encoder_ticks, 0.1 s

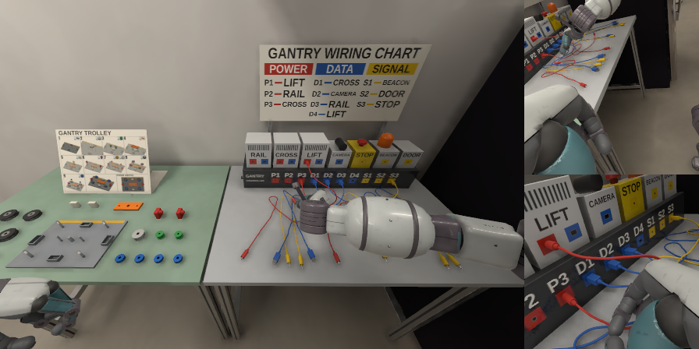R joints 89 48 -92 116 11 -85 157, 751 -174 52, 62 32 -72, 46 -89 0, 0, tips 24 47 133, 28 69 136, 9 55 92. L joints 88 115 -86 134 127 -55 -55, 295 412 144, -22 -13 -97, -50 86 0, 11, tips 24 -36 133, 26 -81 135, 8 -54 93. Torso joints 479. Base. Head 0 37. Camera 202 -2 606, 80 0 -60, 0 -100 0
3055,2596,1003,3372,2172,1086,3834,0,24,47,133,28,69,136,9,55,92,3051,3361,1071,3572,3489,1427,1417,11,24,-36,133,26,-81,135,8,-54,93,479,0,0,2048,2048,2470

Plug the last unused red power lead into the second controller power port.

3035,2623,1005,3382,2123,1145,3841,5,24,39,133,27,78,136,9,55,92,3051,3361,1072,3572,3489,1426,1418,11,24,-36,133,26,-80,135,8,-54,94,479,0,0,2048,2046,2470
